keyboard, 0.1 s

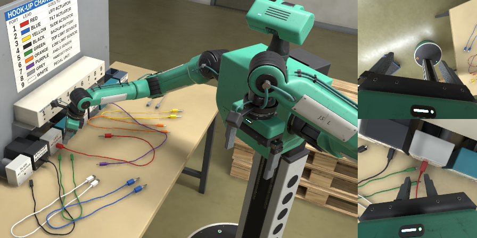R -394 1078 1400, -35 94 -5, -15 -1 99, 32. L 198 564 705, 0 100 0, -60 0 80, 110. Base. Camera 1968, 4 56 83, 100 -8 0

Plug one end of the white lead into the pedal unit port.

R> d4 r2 s3 q7 z2
